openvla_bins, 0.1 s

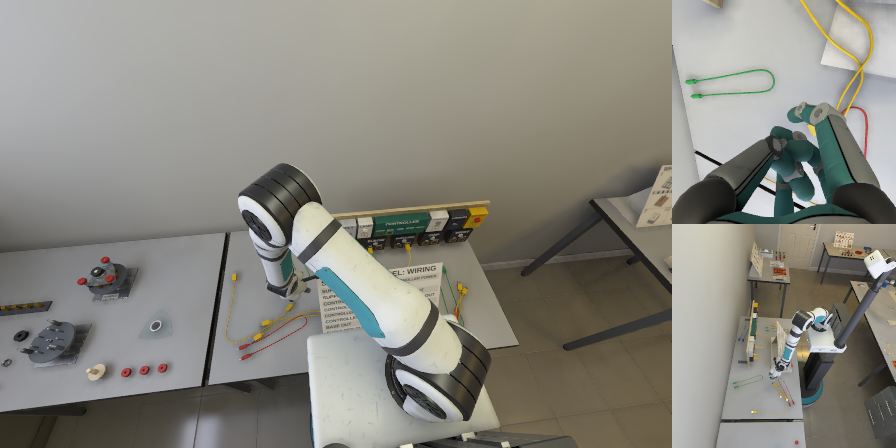R -148 234 994, 2 27 96, -59 78 -21, 25, tips 0 32 88, 19 -6 146, -2 -9 125, -12 17 147, 17 5 104. Base. Camera 1848, 0 -60 -80

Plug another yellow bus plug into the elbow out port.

122 139 120 135 136 133 49 128 128 128 128 128 128 128 128 128 128 128 128 128 128 128 128 128 128
